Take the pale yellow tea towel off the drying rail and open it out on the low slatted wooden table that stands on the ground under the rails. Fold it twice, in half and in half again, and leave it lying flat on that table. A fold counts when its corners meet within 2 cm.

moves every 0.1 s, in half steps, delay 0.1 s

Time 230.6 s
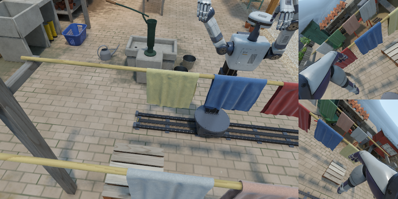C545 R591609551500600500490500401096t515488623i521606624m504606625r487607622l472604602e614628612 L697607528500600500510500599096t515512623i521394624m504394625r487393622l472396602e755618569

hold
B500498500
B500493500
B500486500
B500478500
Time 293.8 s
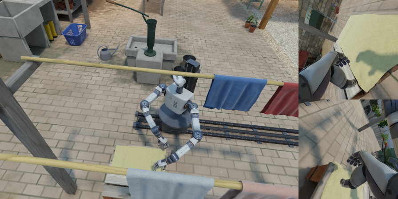C545 R553930500494595470598499478060t515509624i521584625m504584625r488585622l472587610e502873591 L544930438492595470598501479060t515491624i521416625m504415625r487415622l472413609e633875496

B533457511
B537451514
B539448514
B540445515
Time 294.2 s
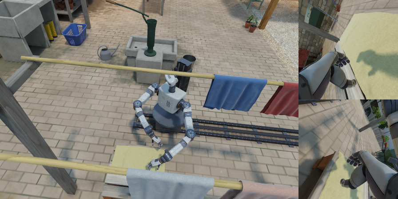C545 R535930500495595469598499481060t515509624i521584625m504584625r488585622l472587610e482873589 L528930438493595470598501482060t515491624i521416625m504415625r487415622l472413609e617875499

B540443515
B538445515
B535448514
B532452513
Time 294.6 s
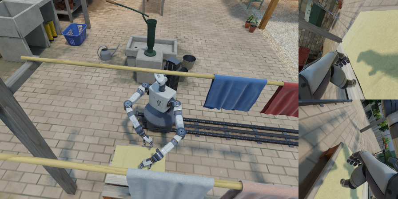C545 R512930501496595469599499486060t515509624i521584625m504584625r488585622l472587610e456873588 L508930439495595470599501486060t515491624i521416625m504415625r487415622l472413609e594875503

B528457511
B522465509
B516474506
B510484504
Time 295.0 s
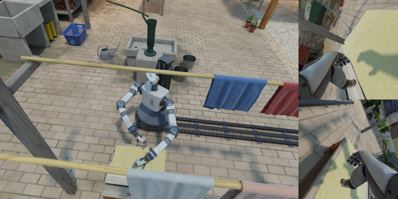C545 R497930502497595469599499489060t515509624i521584625m504584625r488585622l472587610e436873587 L494930439496595469599501489060t515491624i521416625m504415625r487415622l472413609e577875506

hold
hold
hold
hold
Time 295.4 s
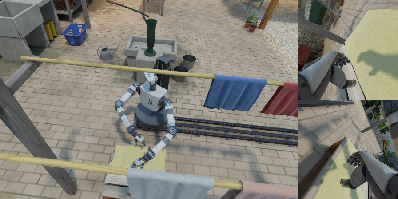C545 R494930502497595469599499489060t515509624i521584625m504584625r488585622l472587610e432873587 L492930440496595469599501490060t515491624i521416625m504415625r487415622l472413609e573875507

hold
R506522496e510524496 L498522494
R510544492e518546495 L496546488
R514560490 L494562484
R512556490 L496560486
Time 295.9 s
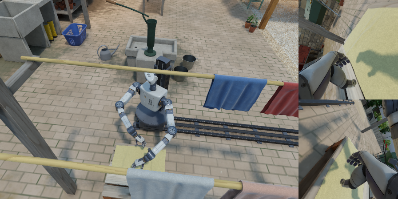C545 R495934501497595469599499489060t515509624i521584625m504584625r488585622l472587610e433877586 L491934439496595470599501490060t515491624i521416625m504415625r487415622l472413609e571877507

R510550494 L498550490
R504546496 L500546496
R500538498 L500538498
R500530500 L500530500
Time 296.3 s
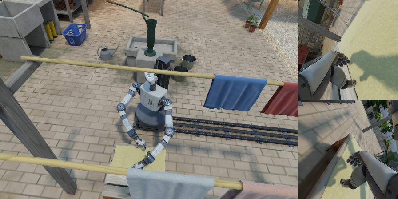C545 R497944500497595469599499489060t515509624i521584625m504584625r488585622l472587610e437884585 L491944437496595470599501490060t515491624i521416625m504415625r487415622l472413609e566883508

R500520500 L500518500
L500508500
hold
L500500500
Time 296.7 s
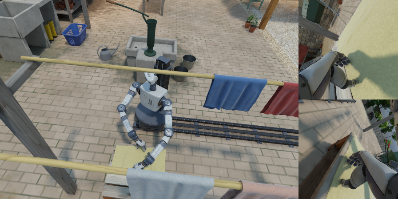C545 R497948500497595469599499489060t515509624i521584625m504584625r488585622l472587610e438887585 L491948437496595469599501490060t515491624i521416625m504415625r487415622l472413609e565885509

hold
hold
hold
R502500500 L502500500
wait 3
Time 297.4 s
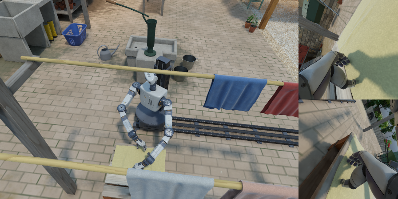C545 R497948500497595469599499489060t515509624i521584625m504584625r488585622l472587610e438887585 L491948437496595469599501490060t515491624i521416625m504415625r487415622l472413609e565885509

hold
R500502500 L500502498
R500504498 L500506498
R500508498 L500508498
R500508498 L500508498
R500510498 L500510496
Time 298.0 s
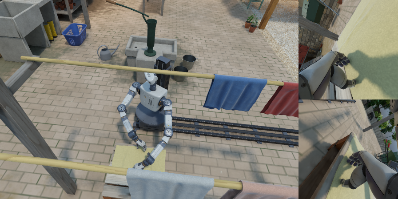C545 R497949499498595469599499489060t515509624i521584625m504584625r488585622l472587610e439887585 L491949436496595469599501490060t515491624i521416625m504415625r487415622l472413609e565886509

R498508498 L500512498
hold
Li499499500
hold
Ri500501501
R498510498 Li500499501
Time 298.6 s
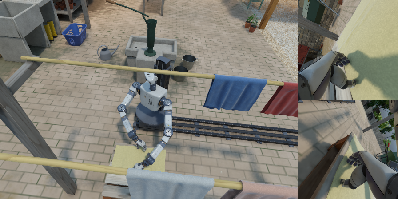C545 R497949499498595469599498489060t515509624i521584625m504584625r488585622l472587610e439888585 L491949436495595469599502490060t515491624i520416625m504415625r487415622l472413609e564886509

hold
R498510498500500502500i500502500
R498508498 L500512498
Li501498500
Ri500502500
R500508498
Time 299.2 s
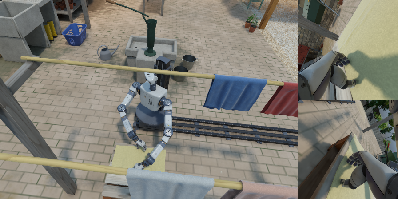C545 R497949499499595469599498490060t515509624i521584625m504584625r488585622l472587610e439888585 L491949436495595469599502490060t515491624i521417626m504415625r487415622l472413609e564886509

Ri500502500
hold
R498508498500500500500i500503500
R498510498500500498500 L502512500500500500500
R498508498500500496500 Li500497500
L502514500500500500500
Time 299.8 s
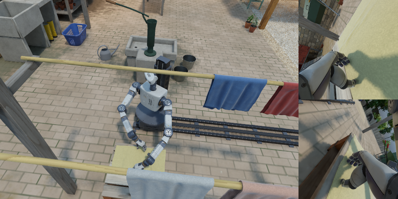C545 R497949499500595469599497490060t515509624i521585625m504584625r488585622l472587610e439888586 L491949436494595469599503490060t515491624i521416626m504415625r487415622l472413609e564886509

Rt500500501i501500500
R500510498i500498500 L500512500i500499500
hold
Li500500499
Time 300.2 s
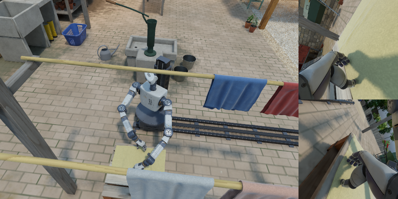C545 R497949499500595469599497490061t515508624i521585625m504584625r488585622l472587610e439889586 L491949436494595469599503490061t515491624i521414626m504415625r487415622l472413609e564886509

Rt500501500
Li500501500
hold
Rt499501500
R498510500500500500500 L502512500
L502514500t500499500i500501500
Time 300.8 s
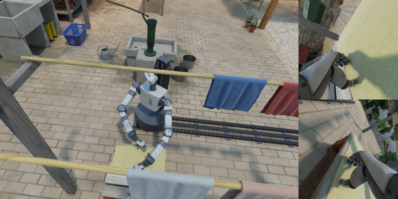C545 R497949499499595469599497490061t515509624i521585625m504584625r488585622l472587610e439888586 L491949436495595469599502490061t515491624i521415625m504415625r487415622l472413609e564886509

Rt500502500
R498510498
Lt500499501
Ri501499500 Li500502501
hold
Lt500499500i500501500
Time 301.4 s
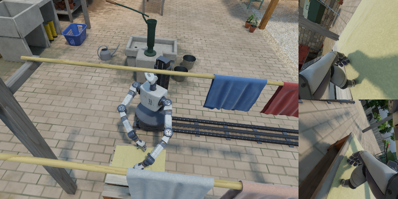C545 R497949499499595469599497489060t515509624i521585625m504584625r488585622l472587610e439888586 L491949436495595469599502490060t515491625i521416626m504415625r487415622l472413609e564886509

Lt500496500i500502500m500501501r500505500l500505500
Rt500506500i500494500m500495500r500495500l500496500 Lt501483498i500509499m501505500
Lt502467494i500517498m501509499l500504500
Rm500495500r500495500l500497500 Lt504458487i500524495m500513497r500504500l500504500
R498512500t501505500m500495500r500495500l500497500 Lt504467487i500525495m500515497r500509500l500509500
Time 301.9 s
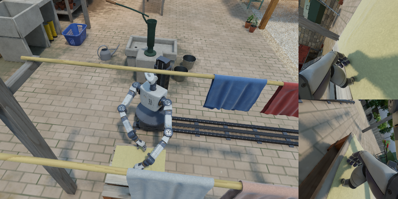C545 R497949499500595468599497490056t514512624i521584625m504580625r488581622l472584610e439889586 L491949436494595469599503490039t515475623i520421625m504420625r487420622l472418609e564886509

Ri500495500m500495500r500495500l500497500 Lt502481491i500520495m500514497r500512500l500511500
Rm500495500r500495500l500497500 Lt501492498i500513498m500511499r500511500l500511500
Rt501505500i500495500m500495500r500494500l500497500 L502510498t501492498i500513497m500508500r500509500l500509500
Rm500495500r500494500l500497500 L502514498t501490496i499515496m500507500r500508500l500507500
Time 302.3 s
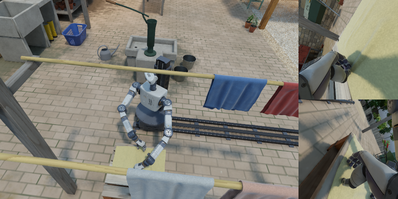C545 R497949499500595468599497490051t514513624i521583625m504574625r488575622l472580610e439889586 L491949436494595469599503490000t518447614i521441622m504438622r487432622l472430609e564887509

Rt502505500m500495500r500494500l500497500 Lt501487494i499516494m500507499r500507500l500507500
Rt502500500i501500500m500495500r500494500l500497500 Lt502486493i499517494m500506499r500506500l500506500
Rm500495500r500494500l500497500 Lt503485492i500518493m500505499r500505500l500505500
R500504500m500495500r500494500l500497500 L500504500500500500500t503485491i500519493m500504499
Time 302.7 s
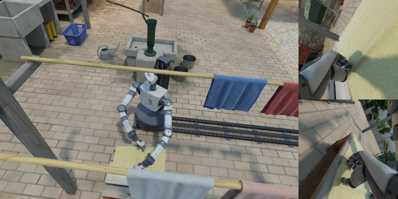C545 R497949499500595468599497490046t513515624i521582625m504569625r488569622l472577610e439889586 L490949436493595469599504490000t517447616i520442623m504446622r487440622l472439609e563887509

Rm500495500r500494500l500496500 L500506500t503484491i499520492m500504499r500503500l501503500
R500504500500500500500m500495500r500494500l500496500 L500508502t502483490r500503500l501503500
Rm500495500r500494500l500496500 Lt503486492i494514494m501504499r500503500l500503500
Rm500495500r500494499l500495500 Lt503491495i496506498m501504499r500503499l500503500
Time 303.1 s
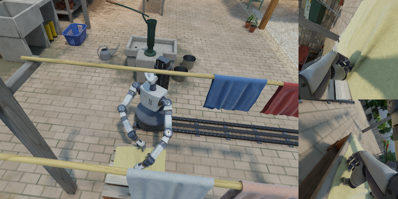C545 R497949499500595468599497490042t514514624i521582625m504561625r488560622l472572610e439889586 L490950436493595469599504490000t517438612i524455620m504450621r487446622l473444609e564887509

Rm500495500r500494499l500494500 Lt499525513i498488506m500494504l500501500
Rm500495500r500494500l500494500 Lt501521513i500493505m500499504r500506500l500505500
Rm500495500l500494500 Li499495504m500500503r500505500l500505500
R500504500m500495500r500495500l500494500 Lt501518510i499499502m500503501
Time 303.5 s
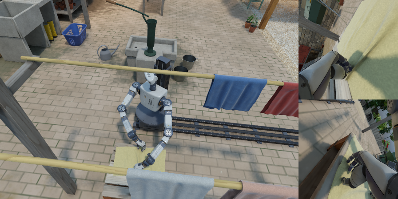C545 R497949499500595468599497490039t514514624i521582625m504555625r488552622l472565610e439889586 L490949436493595469599504490000t514438614i522451623m504449624r487450622l472447609e564887509

Rm500495500l501494500 Lt501516509i499501501m501504500
Rm500495500l501493499 Lt502515508i499502500
Rt501514499i500494500m500498499r500513500l500504499 Li499503499
Rt503530494i499485499m500495496r500513500l500505500
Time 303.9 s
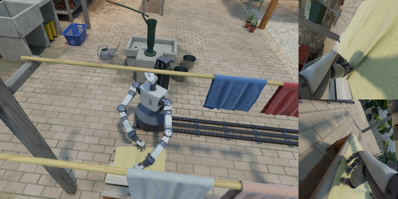C545 R497949499500595468599497490036t514514624i521582625m504549626r488547622l472557609e439889586 L490949435493595469599504490000t513439617i522449626m503450627r487453621l472451609e564886509

Rt505543485i499477496m501491494r500508500l500504500
Rt504536485i500477495m501489495r500499500l500497500 Lt501514507i499504499
Rt502521490i500484496r500494500l500494500 Lt502512505m501505498
Rt500505499i500492498m500497499r500493500l500493500 Lt503498498i498512495m501509495
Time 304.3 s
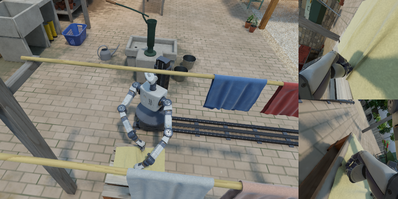C545 R497949499500595468599497490000t519553614i520562622m505540621r487558622l472560609e439889586 L490949435493595469599504490000t514440618i522449626m503450627r487453621l472451609e564886509

Rt499503500i500492498m500499500r500494500l500494500 Lt505485489i497521490m502513493
Rt500506498i500490497r500495500l500495500 Lt506481486i496523488m502514492
Rt497484510i500502502m499508505r500495500l500495500 Lt507482488m503512493
Rt497485509 Lt507484489
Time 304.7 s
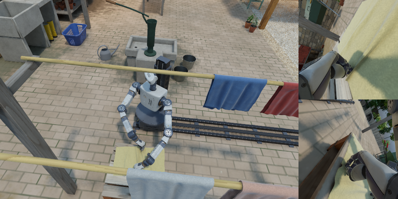C545 R497949499500595468599497489000t518555615i521561623m505539621r487550622l472552609e439889586 L490949436493595469599504489000t513438615i521452624m503453625r487453621l472451609e564887509

Rt497487508i500500502
Rt498497503i500499501
Ri500498501
Rt498503501i500496501
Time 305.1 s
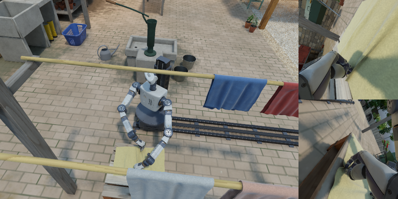C545 R498949499500595468599497490000t517544624i521560625m504545625r487547622l472549609e439889586 L490949436493595469599504490000t513437615i521454624m503454625r487453621l472451609e564887509

Ri500496500
Ri500494500
Ri500493499
Ri500492499
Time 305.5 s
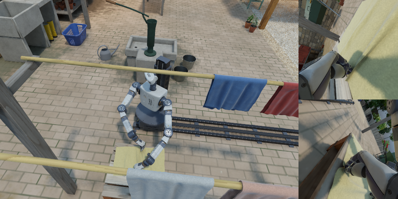C545 R498948499500595468599496490000t516546625i521558626m504546625r487547622l472549609e439889586 L490949436493595469599504490000t513437615i521454624m503454625r487453621l472451609e564887509

Ri500491498
Ri500490498
Rt501517494i499488496m500496498
Rt503532484i498480491m501493495
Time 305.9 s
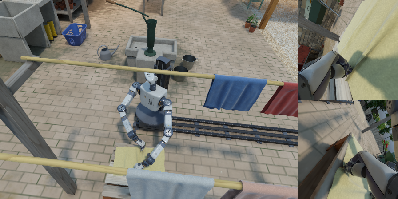C545 R498948499500595468599496490000t516545625i522555627m504546625r487547622l472549609e439889586 L490949436493595469599504490000t513437615i521454624m503454625r487453621l472451609e564887509

Rt505544474i497475487m501490493
Rm501491494
Rt506541475
hold
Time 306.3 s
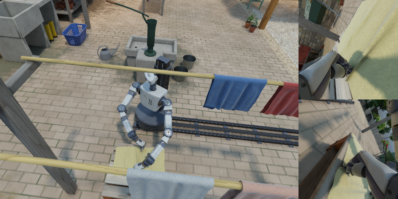C545 R498948499500595468599496489000t515549624i521555627m505545624r487547622l472549609e439889586 L490949436493595469599504490000t513437615i521454624m503454625r487453621l472451609e564887509

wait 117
R498494502t505537478i497475488m500491495r500501500l500501500 L502492502t506486491i497516492r500499500l500499500
R498480502t502517491i499490495m499505500r499510502l497511503 L502476502t504503501i499502498m501497499r499489502l497490503
R500466500t500482502i500519501m499530503r498528503l497529503 L502462502t501535510i500477503m500475503r498472503l497472503
R502462498t499456502i500530500m499545503r498537501l499535500 L500458504t500551510i500460502m499463502r499467501l499466500
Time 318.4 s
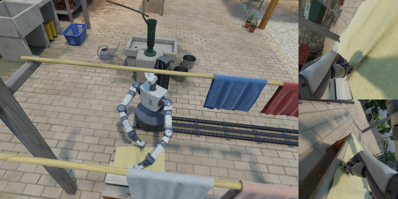C545 R497947499500595469599497489000t516550623i523556627m505547625r487550622l471552610e438888586 L490948436493595469599504490000t513437615i522452624m503454624r487450622l471448610e565886509

R502474498504500500500t499453502i499527499m500534501r500531498l502526497 L502472502504500500500i500467502m499463502r500472498l503474497
R500486498508500498500t500468499i499520498m500515498r502517497l502513497 L500484502506500500500t502540504i499475499m502483499r502485498l503486497
R502494498510500498500t500487498m500506498r502508498l503509497 L500496500508500500500m502491499r502492498l502493498
R502498496512500498500 L500498502508500500500
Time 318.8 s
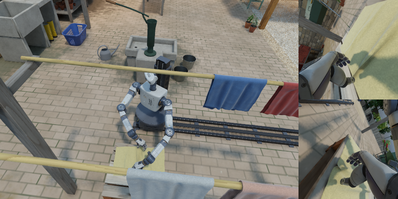C545 R498942499500596471599497489065t515507625i522587626m504587626r486589622l470588610e438885585 L491942436493595471599504490055t514487625i522416626m503416626r486414622l472414610e566883508

R504500494512498498500 L500498500508500500500
R504500494512498498500 L502498500508500500500
R504500494510500498500 L502500498506500500500
R506500494510500500500 L502500498508502500500
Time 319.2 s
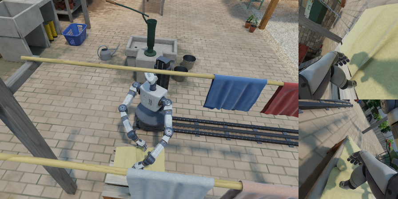C545 R498942498502597478599496490074t515502624i521591626m504591626r487592622l473593608e443885583 L491941437493597476599504490067t515494625i521412625m504412626r488411621l472410609e564883508

R506500494510500500500 L502500498508502500500
R506500494512500498500 L502500500508500500500
R504498494512500498500 L502500500506500500500
R504500496512500498500 L502498500506500500500
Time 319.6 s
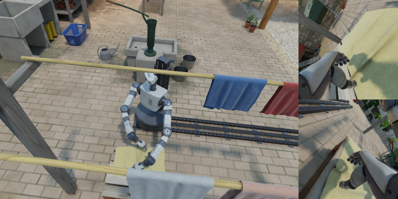C545 R499941497503599485599496490074t515502624i521591626m504591626r487592622l473593608e449884580 L491941437493598481599505489067t515494625i521412625m504412626r488411621l472410609e560883508

R504500498
hold
L500502500
hold
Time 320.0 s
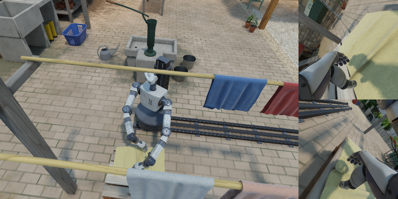C545 R500941497504599490599495489074t515502624i521591626m504591626r487592622l473593608e454884579 L491941437493598483599505489067t515494625i521412625m504412626r488411621l472410609e558882508

hold
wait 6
R498510500 L500510498
R498518500 L500520498
R498524500 L498528500
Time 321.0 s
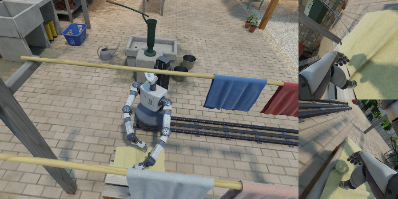C545 R500942497504599490599495489074t515502624i521591626m504591626r487592622l473593608e454884579 L491942437493598483599505489067t515494625i521412625m504412626r488411621l472410609e557883508

R498524500 L498524500
R496522500 L498520498
R496518500 L500518498
R498512500 L500514500
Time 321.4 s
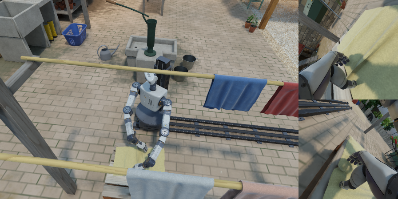C545 R499947497504599490599495489074t515502624i521591626m504591626r487592622l473593608e456886579 L491947436493598483599505489067t515494625i521412625m504412626r488411621l472410609e554885509

hold
R500502500
hold
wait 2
R500504500 L500504498
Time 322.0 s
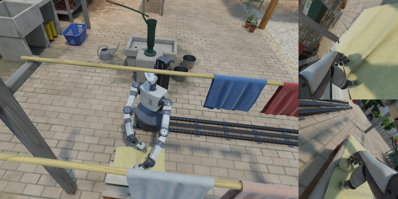C545 R499948497504599490599495489074t515502624i521591626m504591626r487592622l473593608e456887579 L491948436493598483599505489067t515494625i521412625m504412626r488411621l472410609e552885510

L500508498
R500506500 L500510498
L500510500
R500504500 L500512500
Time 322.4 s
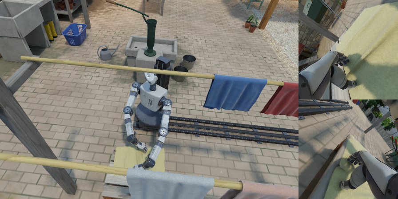C545 R499948497504599490599495489074t515502624i521591626m504591626r487592622l473593608e457887579 L491949436493598483599505489068t515494625i521412625m504412626r488411621l472410609e550886510

R500506498 L500510500
hold
hold
L502510500
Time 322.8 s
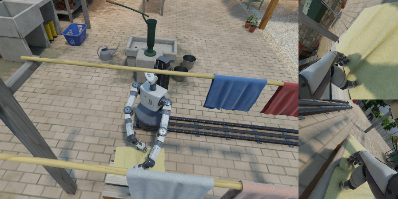C545 R499949497503599490599495489075t515502624i521591626m504591626r487592622l473593608e458887579 L491949436494598483599505490068t515495624i521412625m504412626r488411621l472410609e549886510

hold
L502510500502500502500
Rt499501500
Lt499499500
hold
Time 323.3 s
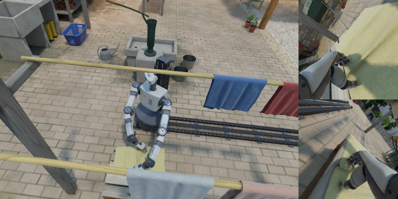C545 R499949497503599490599496489074t515502624i521591626m504591626r487592622l473593608e458887579 L491949436494598484599505490069t515495624i521412625m504412626r488411621l472410609e547885511

R500506500
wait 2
Lt499498500
R500508500 L502512500
hold
Lt498498500
Rt499501501
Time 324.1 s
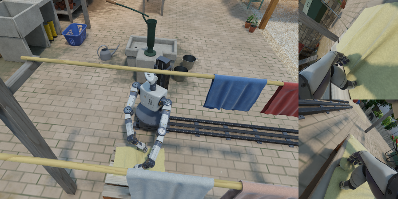C545 R499949497503599490599496489075t515502624i521591626m504591626r487592622l473593608e458887579 L491949436494598484599505490068t516495624i521412625m504412626r488411621l472410609e546885511

hold
hold
Ri500499500m500498500r500498500l500498501 Lt498495500i500503500m500502499r500503500l500502500
Rt500502500i500496500m500495500r500495500l500496501 Lt499493500i500506500m500505499r500506500l500505500
